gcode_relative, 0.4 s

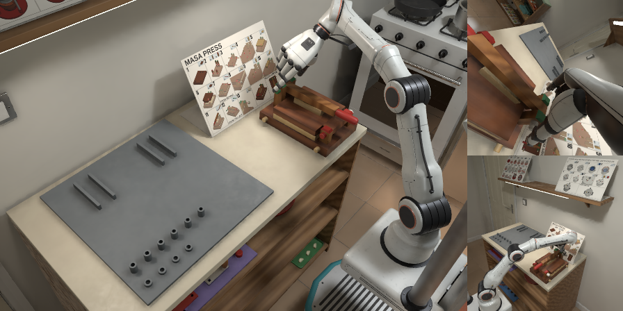R 700 -109 153, 37 8 -93, -7 100 6, 92, tips 21 -11 177, 21 142 178, 9 62 105, -14 57 94, -30 55 84. Base. Camera -102 957 1070, 51 -49 -71, -69 -72 1

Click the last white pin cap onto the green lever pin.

G91 G1 X-10.3 Y-2.4 Z24.8 A0.0 B0.0 C0.0 S91.8
